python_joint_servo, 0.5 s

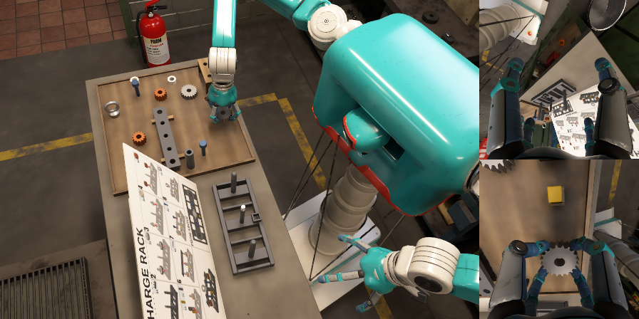R joints 59 93 -73 134 -96 71 120, 312 -364 60, 0 0 -100, -45 89 0, 47, tips 0 -29 122, 29 0 122, 0 32 123, -31 0 123. L joints 123 88 -119 137 -74 45 134, 351 230 189, 18 -36 -92, 33 90 -28, 126, tips 0 73 123, 73 0 123, 0 -73 123, -73 0 123. Torso joints 453. Camera 699 290 1005, -31 -43 -85, -85 53 3
right.servo_j([1.032, 1.617, -1.271, 2.345, -1.677, 1.232, 2.092])
right.gripper.move(0.047)
right.move_thumb(0.000, -0.029, 0.122)
right.move_index(0.029, 0.000, 0.122)
right.move_middle(0.000, 0.032, 0.123)
right.move_ring(-0.031, 0.000, 0.123)
left.servo_j([2.142, 1.541, -2.081, 2.400, -1.294, 0.777, 2.334])
left.gripper.move(0.126)
left.move_thumb(0.000, 0.073, 0.123)
left.move_index(0.073, 0.000, 0.123)
left.move_middle(0.000, -0.073, 0.123)
left.move_ring(-0.073, 0.000, 0.123)
torso.move(0.453)

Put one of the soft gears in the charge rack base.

right.servo_j([1.250, 1.476, -1.170, 2.346, -1.481, 1.448, 2.249])
right.gripper.move(0.032)
right.move_thumb(0.000, -0.008, 0.113)
right.move_index(-0.001, 0.002, 0.107)
right.move_middle(-0.001, -0.001, 0.107)
right.move_ring(0.002, 0.002, 0.107)
left.servo_j([2.136, 1.539, -2.085, 2.401, -1.303, 0.770, 2.337])
torso.move(0.456)
